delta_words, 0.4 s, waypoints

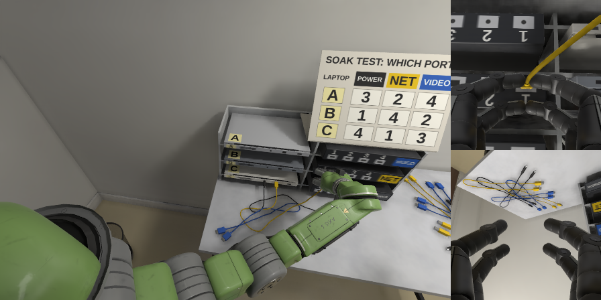R 664 406 121, 53 66 53, -71 0 70, 45, tips 18 -30 146, 18 31 146, -18 31 146, -18 -31 147. L 378 567 497, 15 56 82, -98 0 18, 3, tips 19 11 131, 18 -8 131, -18 -7 130, -18 7 130. Base. Head 25 41. Camera 1516, 0 66 75, 100 0 0

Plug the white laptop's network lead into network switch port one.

R right 0 tipaway 0 close 1t500500500i500500500m500500500r500500500 L away 1 close 3t500482487i500526480m500524481r500476481 B500500500
